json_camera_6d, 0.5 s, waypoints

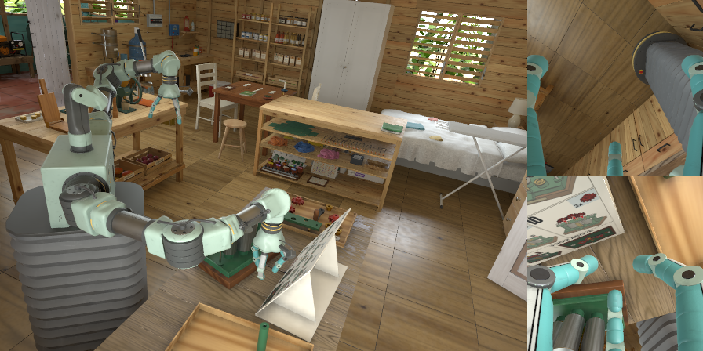R 6 288 1090, -11 90 43, -97 -1 -23, 44, tips 0 -30 147, 26 15 146, -26 15 147. L -427 -271 1608, -11 90 43, 69 38 -62, 142, tips 0 82 147, 71 -41 147, -71 -41 147. Base. Camera 910, 10 -90 -43
{"right": {"position": [0.006, 0.288, 1.090], "rotation": [0.202, 0.444, -0.873, -0.973, -0.008, -0.230], "gripper": 0.044, "thumb": [0.000, -0.030, 0.147], "index": [0.026, 0.015, 0.146], "middle": [-0.026, 0.015, 0.147]}, "left": {"position": [-0.427, -0.271, 1.608], "rotation": [0.716, -0.231, 0.659, 0.690, 0.380, -0.617], "gripper": 0.142, "thumb": [0.000, 0.082, 0.147], "index": [0.071, -0.041, 0.147], "middle": [-0.071, -0.041, 0.147]}, "base": [0.000, 0.000, 0.000]}

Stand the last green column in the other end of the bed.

{"right": {"position": [0.011, 0.314, 0.975], "rotation": [0.109, 0.443, -0.890, -0.989, -0.042, -0.142], "gripper": 0.044, "thumb": [0.000, -0.030, 0.147], "index": [0.026, 0.015, 0.146], "middle": [-0.026, 0.015, 0.146]}, "left": {"position": [-0.428, -0.271, 1.606], "rotation": [0.716, -0.231, 0.659, 0.689, 0.380, -0.617], "gripper": 0.142, "thumb": [0.000, 0.082, 0.147], "index": [0.071, -0.041, 0.147], "middle": [-0.071, -0.041, 0.147]}, "base": [0.000, 0.000, -0.001]}
